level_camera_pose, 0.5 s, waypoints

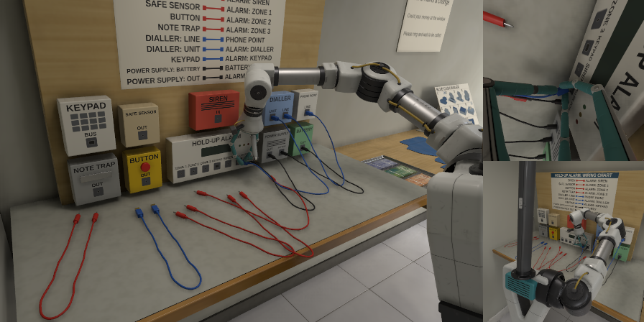R 26 443 1055, -10 95 30, -32 -32 89, 15, tips 0 -19 167, 4 -5 197, -12 11 201. Base. Camera 495, 2 39 92, 100 -5 0
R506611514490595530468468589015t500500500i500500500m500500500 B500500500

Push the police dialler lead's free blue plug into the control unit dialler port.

R517609493484594529453467582000t500500499i495508500m516494495
